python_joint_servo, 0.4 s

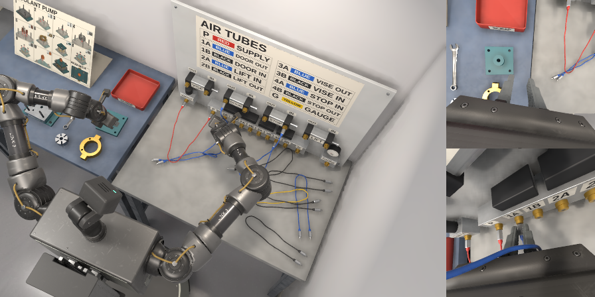R joints 95 24 -107 81 -41 -19 -27, 744 -139 77, 64 23 -73, -5 -94 -34, 11. L joints 127 40 -110 127 -71 6 -15, 495 239 201, 34 -7 -94, -20 -98 0, 28. Torso joints 656. Base. Camera -132 -440 1692, 42 14 -90, 40 -92 5
right.servo_j([1.663, 0.425, -1.875, 1.420, -0.707, -0.326, -0.465])
right.gripper.move(0.011)
left.servo_j([2.225, 0.691, -1.920, 2.221, -1.243, 0.101, -0.255])
left.gripper.move(0.028)
torso.move(0.656)
base.move(0.000, 0.000, 0.000)

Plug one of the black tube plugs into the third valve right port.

right.servo_j([1.656, 0.411, -1.875, 1.374, -0.697, -0.302, -0.486])
right.gripper.move(0.000)
left.servo_j([2.221, 0.690, -1.922, 2.213, -1.242, 0.101, -0.261])
